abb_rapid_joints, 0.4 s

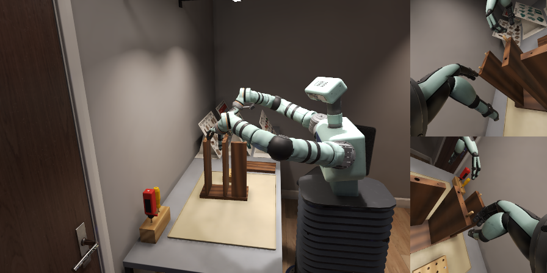R joints 102 62 -62 94 115 -81 44, 563 -109 366, 5 4 -100, 80 60 7, 17, tips 13 25 105, 20 54 105, 5 54 105. L joints 104 64 -74 88 120 -52 13, 608 103 351, 18 -20 -96, -64 72 -27, 81, tips 13 10 103, 17 -89 104, 4 -90 105. Torso joints 230. Base. Camera 356 1437 821, 21 -93 -31, -98 -21 -4
T_ROB_R: MoveAbsJ [102.0,62.1,-62.0,93.8,114.8,-80.6,44.5], vmax, fine, tool0;
T_ROB_R: g_MoveTo 17.0;
T_ROB_R: Set_thumb [12.9,24.6,104.6];
T_ROB_R: Set_index [19.8,54.3,105.2];
T_ROB_R: Set_middle [5.2,54.2,105.2];
T_ROB_L: MoveAbsJ [103.6,63.7,-74.3,87.6,119.7,-52.3,13.2], vmax, fine, tool0;
T_ROB_L: g_MoveTo 80.6;
T_ROB_L: Set_thumb [12.6,10.4,103.2];
T_ROB_L: Set_index [17.5,-89.1,104.1];
T_ROB_L: Set_middle [3.6,-89.5,105.3];
Set_torso [230.2];
Set_base [0.0,0.0,0.0];

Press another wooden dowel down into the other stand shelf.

T_ROB_R: MoveAbsJ [92.0,71.1,-64.1,106.7,103.8,-73.4,51.9], vmax, fine, tool0;
T_ROB_R: Set_thumb [12.9,24.7,104.6];
T_ROB_R: Set_index [19.8,54.3,105.1];
T_ROB_R: Set_middle [5.2,54.7,105.4];
T_ROB_L: MoveAbsJ [103.9,63.6,-74.5,87.8,119.2,-52.1,13.9], vmax, fine, tool0;
T_ROB_L: g_MoveTo 80.4;
T_ROB_L: Set_thumb [12.6,9.7,103.5];
T_ROB_L: Set_index [17.4,-89.4,104.7];
T_ROB_L: Set_middle [3.6,-89.7,105.3];
Set_base [0.0,0.1,0.0];
